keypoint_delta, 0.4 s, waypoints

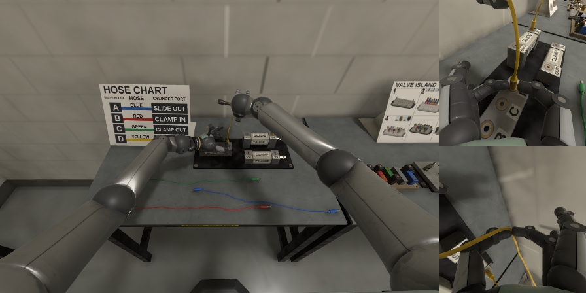R 95 541 710, 8 65 76, 16 -76 63, 0, tips 0 -10 130, 23 77 145, 0 5 131, -23 78 145. L 33 646 592, 81 40 42, 46 0 -89, 11, tips 0 16 128, 23 -78 145, 0 -13 130, -23 -78 145. Base. Camera 721, 0 75 66, 100 0 0

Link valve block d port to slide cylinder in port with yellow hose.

R493515512501500500501500500t500506496i500500500m500491495r500500500 L473488476495512501486494524t500506500i500478486m500492500r500478487 B500500500
